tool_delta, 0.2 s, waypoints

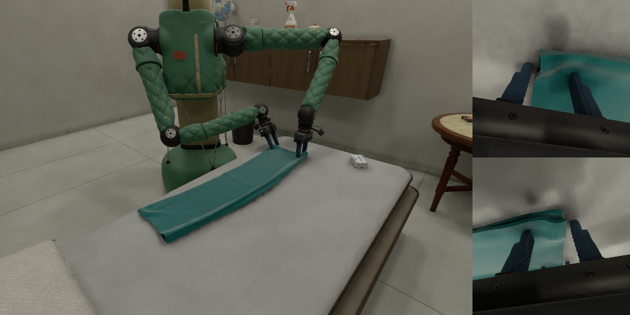R 205 593 1360, 38 88 -27, 58 1 82, 51. L 330 594 1245, -5 100 -5, -67 -8 -74, 51. Camera 614, -1 44 90, 100 2 0

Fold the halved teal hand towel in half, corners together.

R501500503 L501501505500500500500
